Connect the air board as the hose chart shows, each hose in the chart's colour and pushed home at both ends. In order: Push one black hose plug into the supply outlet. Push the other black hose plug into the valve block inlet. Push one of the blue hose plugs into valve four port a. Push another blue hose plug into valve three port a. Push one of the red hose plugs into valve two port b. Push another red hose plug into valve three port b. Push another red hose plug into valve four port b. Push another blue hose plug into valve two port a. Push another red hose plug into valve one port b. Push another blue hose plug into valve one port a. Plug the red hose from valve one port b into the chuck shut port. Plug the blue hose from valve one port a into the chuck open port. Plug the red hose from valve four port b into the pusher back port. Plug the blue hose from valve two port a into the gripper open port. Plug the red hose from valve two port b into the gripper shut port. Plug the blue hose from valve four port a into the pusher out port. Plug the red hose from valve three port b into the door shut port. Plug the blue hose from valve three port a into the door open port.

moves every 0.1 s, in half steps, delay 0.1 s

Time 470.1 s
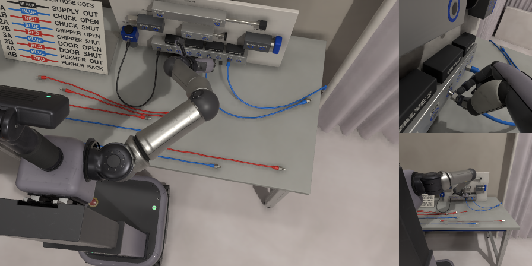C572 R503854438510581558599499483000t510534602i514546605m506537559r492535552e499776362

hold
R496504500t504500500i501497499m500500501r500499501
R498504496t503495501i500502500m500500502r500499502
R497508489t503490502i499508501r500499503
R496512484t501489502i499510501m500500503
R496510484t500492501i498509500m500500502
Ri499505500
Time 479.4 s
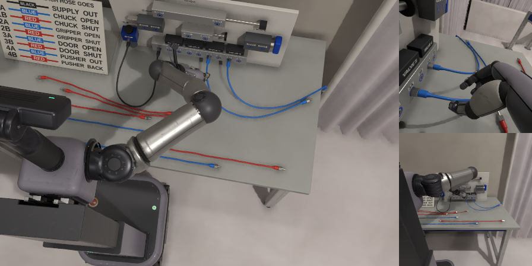C572 R497847420530581550587498450014t512521605i513558606m505536562r491534555e500773361

R474518450498540499500
R476524446498540499500
R475524443498540499500
R477524444498542499500
R476524446498542499500
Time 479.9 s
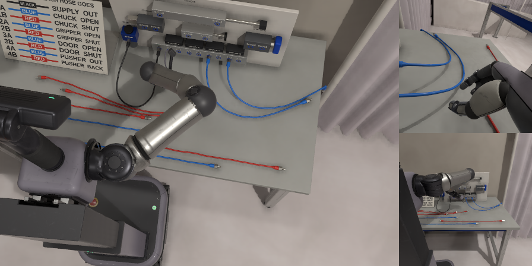C572 R492851408544582537567497426014t512521605i513558606m505536562r491534555e497776366

R477526444498542499500
R476524446498540499500
R477524444497540498500
R481526447498540499500
R492536455498538499500
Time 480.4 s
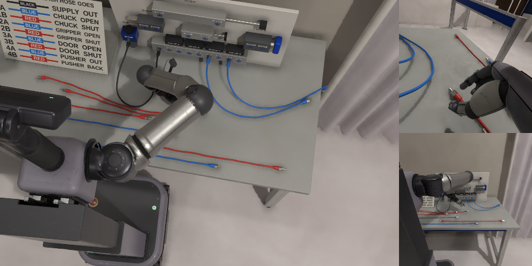C572 R487858395555581519538495408014t512521605i513558606m505536562r491534555e495781368

R505546468498536499500
R515546483498528499500
R520540493500520500500
R516524500
R507510500500504500500
